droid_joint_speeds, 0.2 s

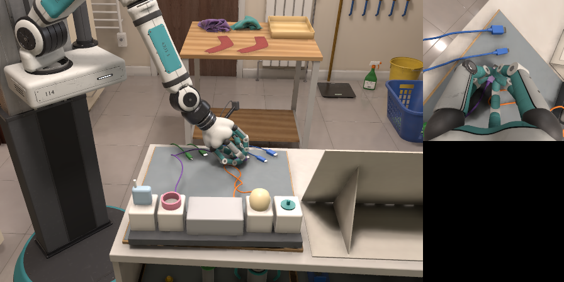R joints -24 44 110 -55 -20 141, 608 319 882, 42 49 -76, 57 -79 -20, 12, tips 0 -14 142, 9 -4 141, 7 9 142, -4 16 144, -14 -10 144. Torso joints 732. Base. Camera 1299 -414 1560, -64 56 -53, 67 75 0

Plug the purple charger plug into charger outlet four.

[0.00, -0.05, 0.02, -0.06, 0.02, 0.06, 1.00, 0.000, 0.000, 0.000, 0.000, 0.000, 0.000, -0.003, -0.005, -0.003, 0.000, 0.000, 0.000, 0.010, 0.000, -0.001, 0.000, 0.000, 0.000, 0.00]
